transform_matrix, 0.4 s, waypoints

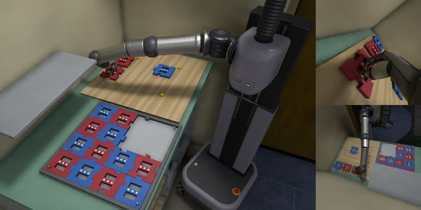R 242 -667 849, -13 2 -99, -92 -37 12, 18, tips 13 31 105, 17 61 105, 3 61 105, -8 34 54. Base. Camera 926 250 1655, -55 -47 -69, -65 76 0
matrix: 0.364 -0.922 -0.134 0.242 -0.929 -0.370 0.019 -0.667 -0.067 0.117 -0.991 0.849; gripper: 0.018; thumb: 0.013 0.031 0.105; index: 0.017 0.061 0.105; middle: 0.003 0.061 0.105; ring: -0.008 0.034 0.054
base: 0.000 0.000 0.000

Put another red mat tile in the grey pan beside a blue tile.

matrix: 0.364 -0.922 -0.133 0.243 -0.929 -0.370 0.020 -0.668 -0.067 0.116 -0.991 0.846; thumb: 0.012 0.031 0.104; index: 0.017 0.061 0.106; ring: -0.008 0.034 0.053
